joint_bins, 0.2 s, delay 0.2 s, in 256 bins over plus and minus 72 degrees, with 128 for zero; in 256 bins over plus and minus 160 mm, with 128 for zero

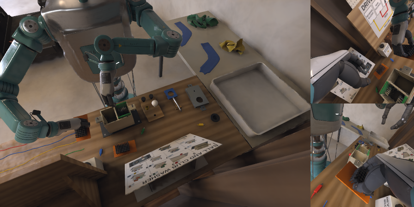R joints 56 52 -55 89 106 -82 -51, 422 -235 173, -26 4 -96, 10 99 1, 42, tips 16 18 124, 20 74 125, 4 74 125. L joints 90 13 -75 111 53 -96 72, 440 -33 326, 1 1 -100, -95 31 -1, 32, tips 15 -24 124, 21 -70 125, 4 -70 125. Torso joints 368. Base. Camera 831 3 863, -47 21 -86, 40 92 0

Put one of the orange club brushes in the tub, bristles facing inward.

128 129 129 133 137 125 143 71 128 128 128 128 128 128 128 128 128 129 128 131 131 132 128 124 88 128 128 128 128 128 128 128 128 128 128 128 128 128
